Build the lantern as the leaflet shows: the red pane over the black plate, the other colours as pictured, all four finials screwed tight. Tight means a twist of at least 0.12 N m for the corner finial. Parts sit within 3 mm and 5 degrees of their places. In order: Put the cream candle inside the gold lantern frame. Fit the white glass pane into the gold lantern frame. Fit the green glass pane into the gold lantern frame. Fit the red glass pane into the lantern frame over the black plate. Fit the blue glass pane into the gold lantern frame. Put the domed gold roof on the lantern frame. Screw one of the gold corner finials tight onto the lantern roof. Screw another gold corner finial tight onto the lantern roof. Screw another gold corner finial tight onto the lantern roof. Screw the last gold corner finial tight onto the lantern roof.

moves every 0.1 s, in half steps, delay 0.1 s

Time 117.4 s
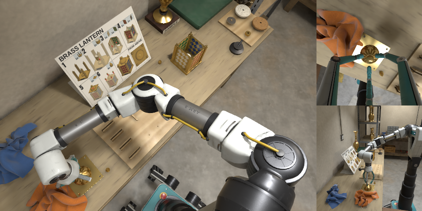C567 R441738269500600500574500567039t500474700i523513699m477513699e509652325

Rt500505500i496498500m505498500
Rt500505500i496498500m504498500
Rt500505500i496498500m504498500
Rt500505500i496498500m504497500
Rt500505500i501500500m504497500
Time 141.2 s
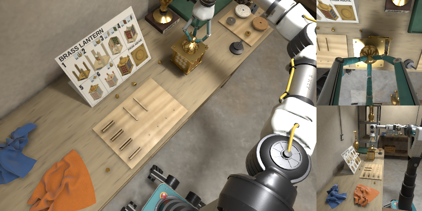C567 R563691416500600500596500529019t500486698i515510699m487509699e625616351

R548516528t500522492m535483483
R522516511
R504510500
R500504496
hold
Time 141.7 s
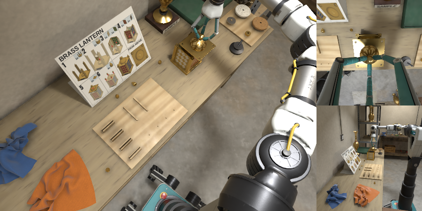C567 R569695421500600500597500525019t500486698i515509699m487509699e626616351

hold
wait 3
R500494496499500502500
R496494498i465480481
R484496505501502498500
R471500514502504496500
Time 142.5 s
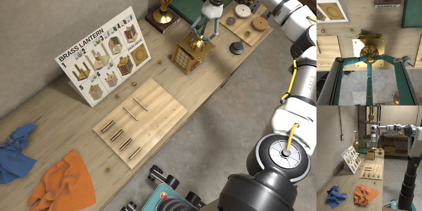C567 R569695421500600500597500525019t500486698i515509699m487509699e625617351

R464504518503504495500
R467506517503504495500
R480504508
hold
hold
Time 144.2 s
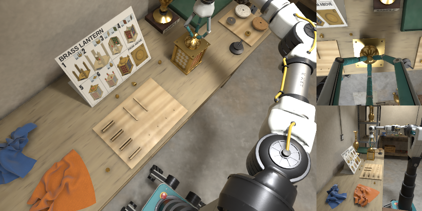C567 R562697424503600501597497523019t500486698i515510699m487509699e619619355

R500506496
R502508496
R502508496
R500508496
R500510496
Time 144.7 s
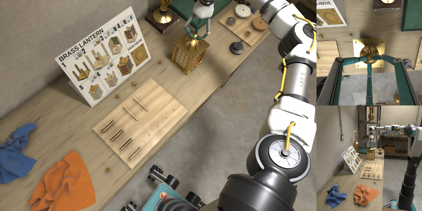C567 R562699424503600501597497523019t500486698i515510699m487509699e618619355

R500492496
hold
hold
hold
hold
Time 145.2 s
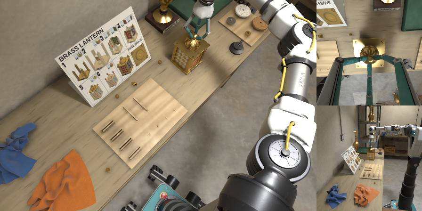C567 R562699424503600501597497523019t500486698i516510699m487509699e618619355

hold
R504476493t501521493i463480480
R508460488
R520460477
R530474466
R527488469
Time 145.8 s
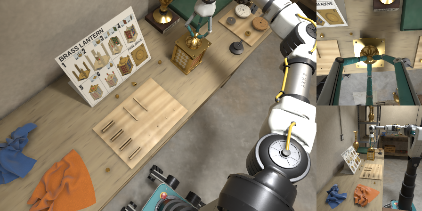C567 R564694423503600501597497523019t500485698i515509699m487508699e622617353

hold
hold
hold
hold
hold
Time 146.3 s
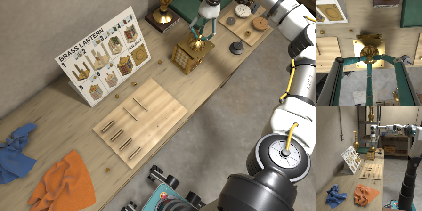C567 R567694420503600501597497523019t500485698i515509699m487508699e625617351

hold
hold
R491498509501500503500
R484502519502500505500t501521492i463481480m534484484
R480508523
R481512520500500504500
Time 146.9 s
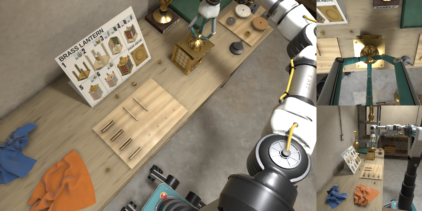C567 R565695422501600502597498523019t500485698i515509699m487508699e622618353

R488508510
hold
R499496497502500501500
hold
hold
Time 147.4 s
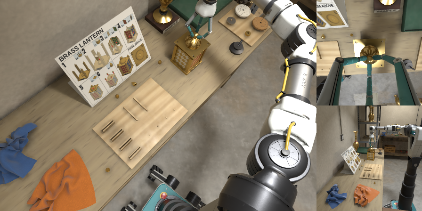C567 R563697425500600501597500523019t500485698i515509699m487508699e621618354

hold
R500496496
R500500496
R500504496
R500508496
R500508496
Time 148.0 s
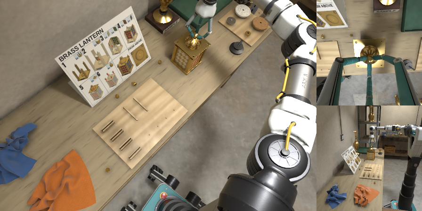C567 R563698425500600502597500523019t500485698i515509699m487508699e621619354

R500508496
R500508496
R500508496
R500508496
R500508496
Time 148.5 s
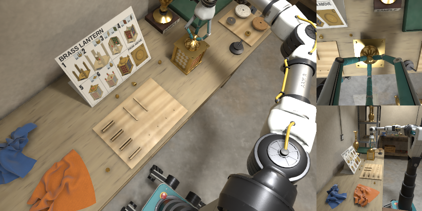C567 R563701425500600502597500523019t500485698i515509699m487508699e620619354

R500504496
R500500496
R500494496
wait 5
R500496496t501517494i469484485m527487488
Rt500506498i488494495m511495496
Rt500499500i501500500m499500500
Rt500499500i501500500m499501500
Rt500498500i501501500m499501500
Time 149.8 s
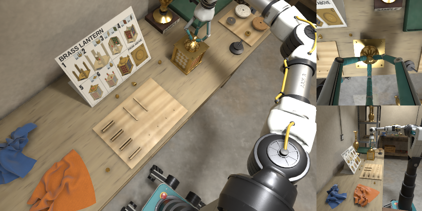C567 R563702424500600502597500523025t500483699i518511699m485510699e620619354

Rt500498500i501501500m499501500
Rt500495500i503502500m495503500
Rt500493500i505503500m494503500
Ri504502500m495502500
Rt500496500m497501500
R501494498t500498501
R501478498
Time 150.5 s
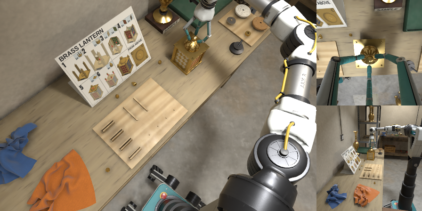C567 R563702424500600502597500523039t500474699i523513699m478513699e620619354

R499456497t500501500i499499500m501499500
R487440494500498500500t500502500i497498500m503498500
R470438492500496500500t500510497i487492496m513492496
R436466489500490500500t500502500i498499500m501499500
R410506487498486499500t500508499i491495498m509495498
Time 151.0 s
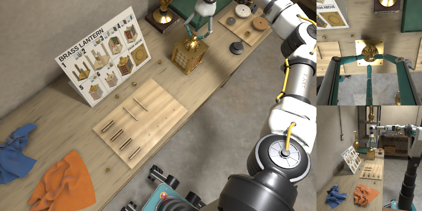C567 R560693424499600502597500524022t500481698i515508697m486508697e618618355

R395544486498482499500t500496502i506503503m494504503
R395566486498480499500i505503502m495503502
R404582486500478500500
R414590484500478500500m498501500
R424600487502478501500
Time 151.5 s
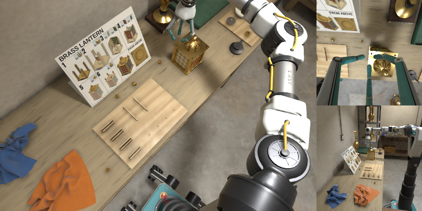C567 R540704422500600500593500537033t500477700i520512700m480511700e603625360

R434606490500478500500
R448614492500480500500
R461616492500482500500
R477606493502484501500
R487588494502488501500
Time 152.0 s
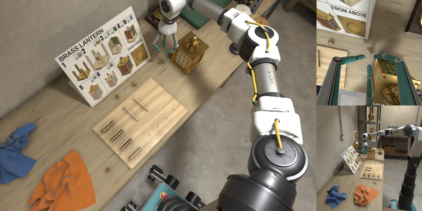C567 R527728421500600499586500551033t500477700i520512700m480512700e590635361

R496560496502492501500
R497536496
R499518497
R500508496
R500502496
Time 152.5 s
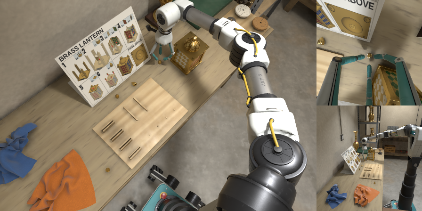C567 R526740421500600500584500555033t500477700i520512700m480512700e587639360

hold
hold
R502512496
R504526497
R504544497
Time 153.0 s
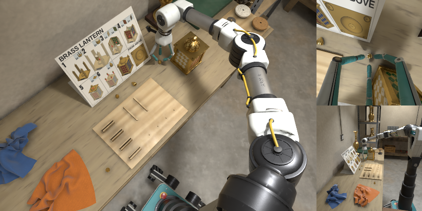C567 R526743420500600500584500555033t500477700i520512700m480512700e587640360

R503548499
R501542498
R502534496
R502518496
hold
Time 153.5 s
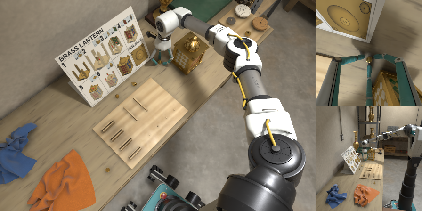C567 R527751421500600500584500554033t500477700i520512700m480512700e583645359

R500500496
R500498496
Rt500505500i495497500m504497500
hold
Rt500505500i495497500m504497500
Rt500505500i495497500m504498500
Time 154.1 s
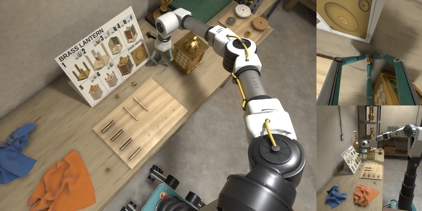C567 R526752421500600500584500555024t500481700i516509700m484509699e583645359

Rt500505500i495497500m504498500
Rt500506500i495497500m504498500
Rt500501500i499499500m505498500
Rt500506498i492495497m507496498
Rt500511495i485491493m514492494
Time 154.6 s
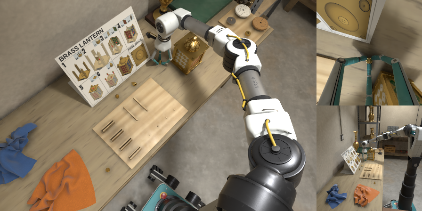C567 R526752421500600500584500555016t500486700i512507700m488507700e583645359

Rt500512495i484491493
hold
Rt500510497i486492494
hold
Rm514492494
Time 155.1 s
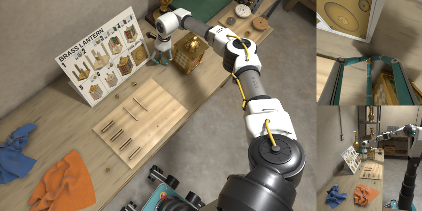C567 R526752421500600500584500555014t500487699i511507700m488507700e583645359

hold
hold
R504474488500496500500
R510450476500488500500
R525426450500474500500
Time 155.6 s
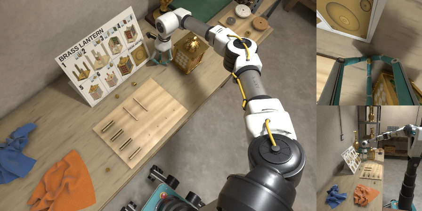C567 R527749419500600500583500556014t500487699i511507700m488507699e586643359

R541416422500458500500
R551410405500446500500
R558404401500440500500t500511496i483491493m515491493
R558394415497436501500t500513496i481490492m517490492
R558386433497434501500t500514495i480489491m519489491
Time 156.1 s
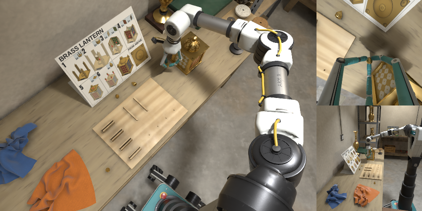C567 R537731403500600502557499582014t500487699i511507700m488507699e610630357

R556376468498432499500
R552374503498432499500m519490492
R539384548498432499500
R525402586496434498500
R510434614498436499500e446508524
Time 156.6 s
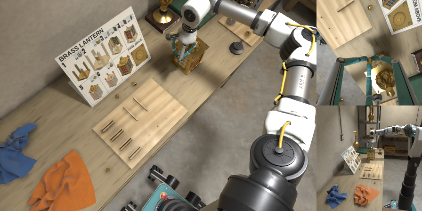C567 R547706405499600501510499599013t500487699i511507699m488506699e620621354

R502464623498440499500e421514533
R497500606501448498500
R496526576503460499500
R498534541503476499500
R501530516
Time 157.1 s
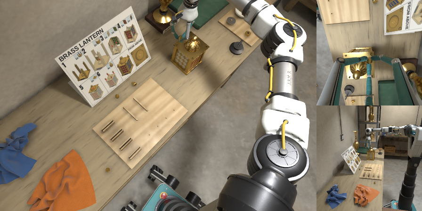C567 R546706426499600499476501597013t500487699i511507699m488506699e606625359

R501516503t500509498i486492495m514494495
R499508497
R498502495503500499500i485491494
Rt500509497
hold
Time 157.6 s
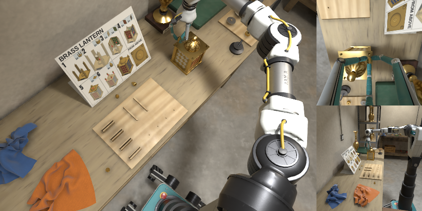C567 R546709427500600500474500597014t500487699i512506700m488507699e606625359

hold
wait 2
R496498494
R493500492
R492500489
R492502489i484493494
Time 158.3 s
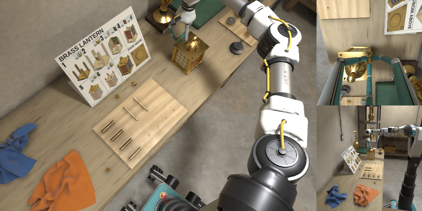C567 R545710426500600500474500597014t500487699i512506700m488507699e605626359

R494502490
R494504490499500502500
R495504493
R496506494
R498506495
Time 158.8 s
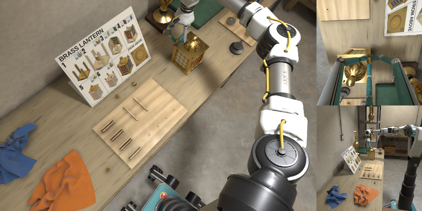C567 R544711425499600500475500597014t500487699i512507700m488507699e605626359

R500508496
R500508496
R500508496
R499506497
R499506497
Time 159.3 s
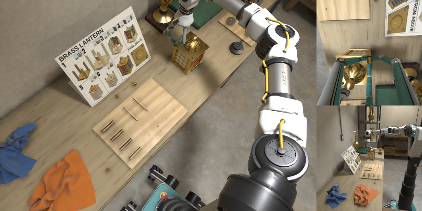C567 R544714425499600500475500597014t500487699i512507700m488507699e605627359

R501504498
R500504496
R500502496
R500504496t500510497i484492493m516493494
Rt500511496i482490492m518492493
